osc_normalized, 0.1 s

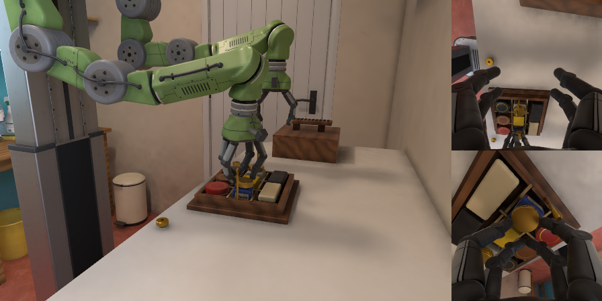R 526 -54 79, -8 7 -99, -64 -77 -1, 38, tips 18 -27 146, 18 26 146, -18 6 147, -18 -9 147. L 537 250 166, 0 0 -100, 100 10 0, 79, tips 19 48 146, 18 -48 147, -18 -48 147, -18 48 146. Base. Camera 763 -740 333, -36 90 -26, 93 37 0

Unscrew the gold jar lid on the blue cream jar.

[0.000, 0.000, 0.000, 0.000, 0.000, 0.000, 0.34, 0.000, -0.009, -0.001, 0.000, 0.011, 0.000, 0.000, 0.000, 0.000, 0.000, -0.010, -0.001, 0.000, 0.000, 0.000, 0.000, 0.000, 0.000, -0.26, 0.000, 0.000, 0.000, 0.000, 0.000, 0.000, 0.000, 0.000, 0.000, 0.000, 0.000, 0.000, 0.000, 0.000, 0.000]
